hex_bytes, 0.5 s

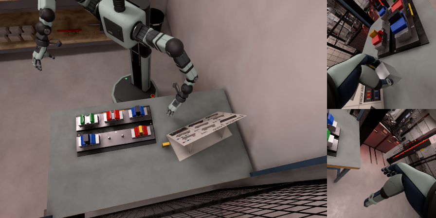R -602 950 699, 0 100 0, -56 0 -83, 81, tips 13 -10 103, 18 89 104, 3 90 105, -11 90 102. L 141 1136 509, -1 100 0, 65 1 76, 38, tips 14 -14 105, 18 -64 105, 4 -65 105, -11 -58 101. Base. Camera 2129, 7 91 41, 100 -8 0

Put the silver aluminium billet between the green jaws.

800800800800800800000800800800800800800800800800800800800B1D49A4C57B986960DB397E58C284D80279D8207FE7BC8128097D6806800800800
